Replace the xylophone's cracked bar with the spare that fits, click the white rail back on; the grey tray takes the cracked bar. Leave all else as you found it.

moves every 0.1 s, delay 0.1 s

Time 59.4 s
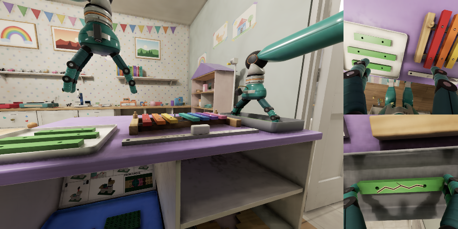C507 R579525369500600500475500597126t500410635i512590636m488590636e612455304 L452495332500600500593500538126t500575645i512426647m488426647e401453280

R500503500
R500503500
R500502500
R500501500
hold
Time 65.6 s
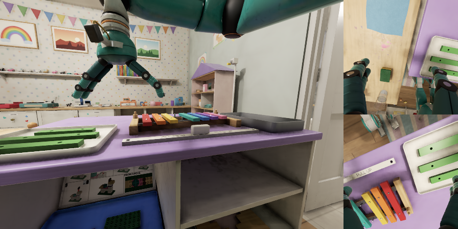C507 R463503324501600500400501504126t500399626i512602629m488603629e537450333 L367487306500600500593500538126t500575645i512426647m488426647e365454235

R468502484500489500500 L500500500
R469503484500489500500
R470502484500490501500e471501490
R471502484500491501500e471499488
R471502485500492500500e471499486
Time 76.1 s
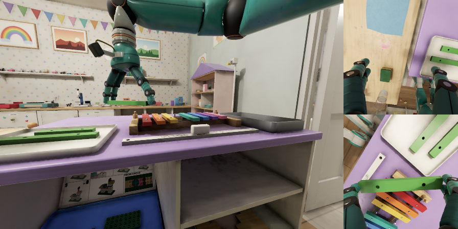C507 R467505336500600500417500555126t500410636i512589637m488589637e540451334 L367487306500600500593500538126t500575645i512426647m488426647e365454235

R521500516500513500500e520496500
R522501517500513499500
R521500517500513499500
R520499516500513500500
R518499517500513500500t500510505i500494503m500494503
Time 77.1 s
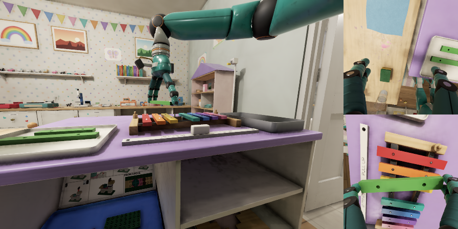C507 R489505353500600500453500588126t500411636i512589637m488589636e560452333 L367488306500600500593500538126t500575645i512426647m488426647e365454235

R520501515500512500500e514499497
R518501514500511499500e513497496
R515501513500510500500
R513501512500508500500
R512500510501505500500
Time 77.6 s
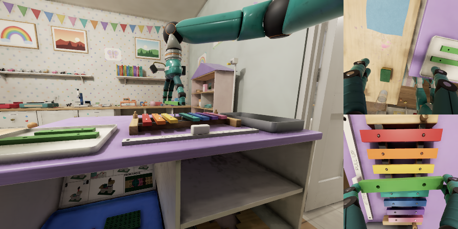C507 R499506361500600500472500596126t500411636i512589637m488589636e568451332 L367487306500600500593500538126t500575645i512426647m488426647e365454235

R510499507
R507499505t500508505i500492504m500492504
R504499504
hold
hold
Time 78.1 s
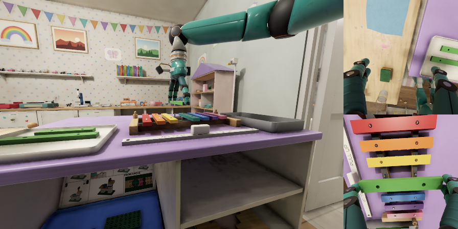C507 R503506364500600500475500597126t500410636i512589637m488589637e571452331 L367487306500600500593500538126t500575645i512426647m488426647e365454235

hold
R500501499
R500503499
R500505500
R500506500
R500507499
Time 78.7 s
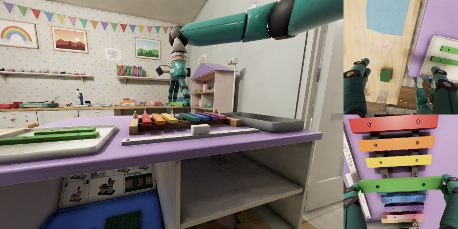C507 R503507364500600501475499597126t500410636i512588637m488589637e571452331 L367488306500600500593500538126t500575645i512426647m488426647e365454235

R500507499
R500508500
R500509500
R501508500
R501507500
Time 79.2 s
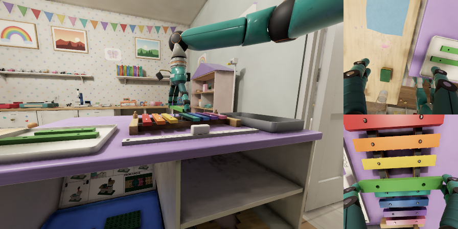C507 R503512364500600500475500597126t500410636i512588637m488589637e571454332 L367488306500600500593500538126t500575645i512426647m488426647e365454235

R500507500
R499508500
R500506500
R500504500
hold
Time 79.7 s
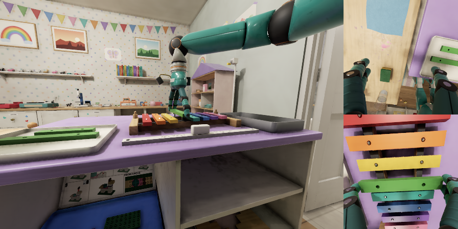C507 R503515364500600500475500597126t500410636i512588637m488589637e571456332 L367488306500600500593500538126t500575645i512426647m488426647e365454235

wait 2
R500500500
R500501500
R500502500
R500503500
R500504500
R500504500
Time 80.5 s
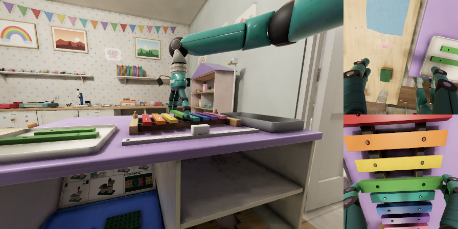C507 R503516364500600501475499597126t500410636i512588637m488589637e571456332 L367488306500600500593500538126t500575645i512426647m488426647e365454235

R500504499
R500503499
R500503500
R500503500
R500503500
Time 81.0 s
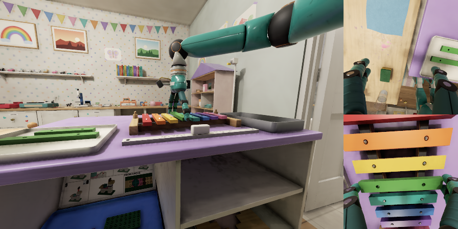C507 R503518364500600501475499597126t500410636i512588637m488589637e571457332 L367487306500600500593500538126t500575645i512426647m488426647e365454235

R500502500
R500502500
R500502500
hold
hold
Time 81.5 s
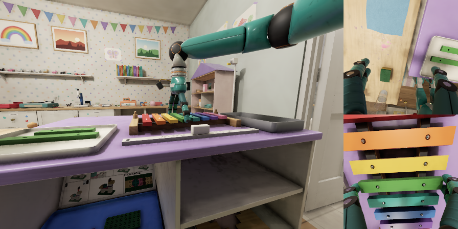C507 R503520364500600500475500597126t500410636i512589637m488589637e571458332 L367487306500600500593500538126t500575645i512426647m488426647e365454235

Rt500504502i500497502m500497502
Rt500500499i500500501m500500501
R500501500500500500500t500498499i500502499m500502499
Rt500497498i500503498m500503498
Rt500496497i500504497m500504497
Rt500492493i500509494m500509494
Rm500508496
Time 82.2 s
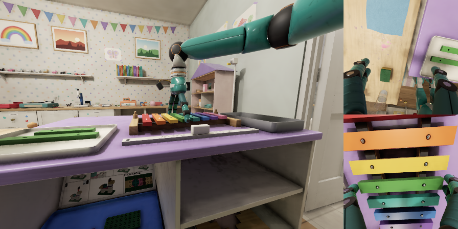C507 R503520364500600500475500597126t500406633i512593635m488593635e571458333 L367488306500600500593500538126t500575645i512426647m488426647e365454235

Ri500506496m500506497
hold
hold
hold
Rm500500499
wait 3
R500499500m500502499
R500498499
R500496499
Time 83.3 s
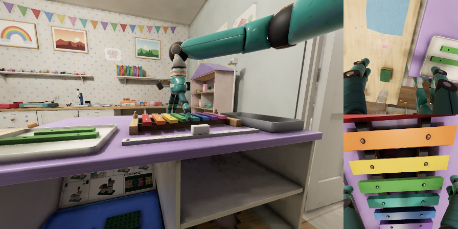C507 R503520364500600500475500597126t500400628i512599630m488599631e571458333 L367488306500600500593500538126t500575645i512426647m488426647e365454235

R500494499e499493499
R499492500e499494499
R499491500e500496499
R499491499
R500489500
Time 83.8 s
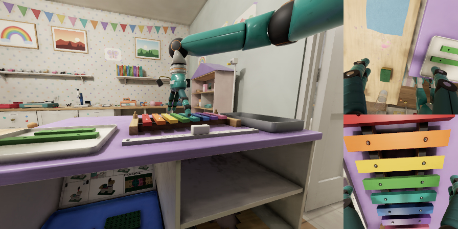C507 R503516363500600500475500597126t500400628i512599630m488600630e571456332 L367488306500600500593500538126t500575645i512426647m488426647e365454235

R500489499
R501488498t500504504i500495503m500496502
R502488496t500512510i500487509m500488508
R502488494t500514511m500488508
R503491492t500515510i500489507m500488507
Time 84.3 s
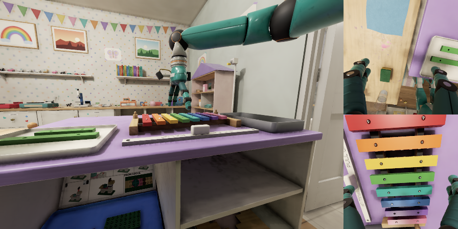C507 R503510362500600500475500597126t500403631i512595633m488596633e572453331 L367488306500600500593500538126t500575645i512426647m488426647e365454235

R504494490t500514509i500491506m500492505
R505497488t500512507i500485508m500486508
R504498486t500510505
R504500486t500509503i500487505m500489506
R505501487i500489502m500490503
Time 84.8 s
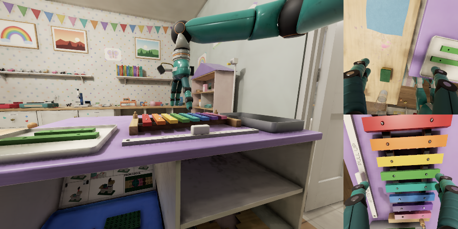C507 R505507356500600500475500597126t500424644i512577645m488579644e575452330 L367488306500600500593500538126t500575645i512426647m488426647e365454235

R505501488t500504500i500487500m500490501
R505500488t500502500i500489500m500487501
R505501487t500504500i500489500m500488500
R505502486t500510500i500488500m500488500e506496496
R505501486t500510500i500488500m500489500
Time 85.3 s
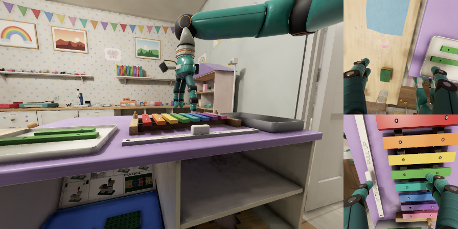C507 R508507349500600501475499597112t500431646i512559647m488562647e580452328 L367488306500600500593500538126t500575645i512426647m488426647e365454235

R504500487t500509499i500489500m500488500
R504500488t500508499i500488500m500488500
R504500488t500508500i500488500m500488500
R504500488t500509500i500488500m500488500
R504499487t500509500i500488500m500488500
